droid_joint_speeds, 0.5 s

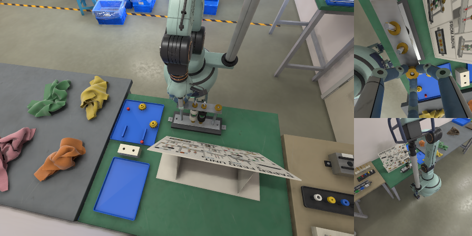R joints 1 -16 135 3 50 47, 258 7 931, 0 4 -100, 64 -77 -3, 20, tips 0 -19 145, 15 7 144, -16 10 145. Torso joints 155. Base. Camera 626 71 1484, -47 -11 -88, -18 98 -3

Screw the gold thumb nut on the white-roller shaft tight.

[0.01, 0.00, 0.00, 0.01, 0.00, 2.20, 0.96, 0.000, 0.004, -0.003, 0.002, 0.001, 0.001, 0.004, -0.002, -0.004, 0.000, 0.000, 0.000, 0.000]
